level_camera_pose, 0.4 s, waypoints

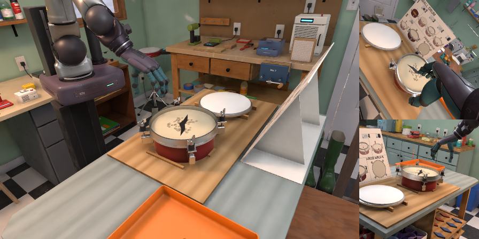R -107 283 678, -1 100 0, 98 1 -22, 73, tips 15 4 125, 21 92 126, 4 93 125, -12 92 122, -28 93 108. Base. Camera 469, -2 50 87, 100 5 0
R473571419499600500598501478073t500500500i500500500m500500500r500500500l500500500 B500500500

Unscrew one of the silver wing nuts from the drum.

R490579437500600500600500509058t500507499i500494499m500493500r500495500l500496502
